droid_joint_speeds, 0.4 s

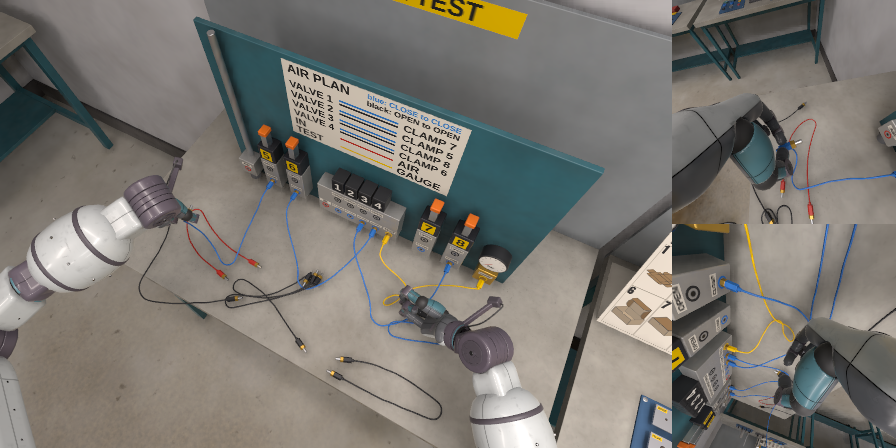R joints 90 41 -57 93 98 -60 139, 828 -26 943, 21 98 -3, 0 -3 -100, 8, tips 24 38 133, 26 79 136, 9 54 93. L joints 101 70 -58 103 62 -109 136, 720 528 1006, 33 -21 -92, 24 -92 30, 0, tips 25 -43 133, 28 -69 136, 9 -56 79. Torso joints 377. Base. Camera 469 -84 1949, 40 25 -88, 49 -87 -3

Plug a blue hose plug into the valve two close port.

[0.00, 0.00, 0.00, 0.00, 0.00, 0.00, 0.00, 0.93, 0.000, 0.000, 0.000, 0.000, 0.000, 0.000, 0.000, 0.000, 0.000, -0.06, -0.02, 0.13, 0.25, 0.30, 0.05, 0.10, 1.00, 0.000, 0.000, 0.000, 0.000, 0.000, 0.000, 0.000, 0.000, 0.000, 0.000, 0.000, 0.000, 0.000]
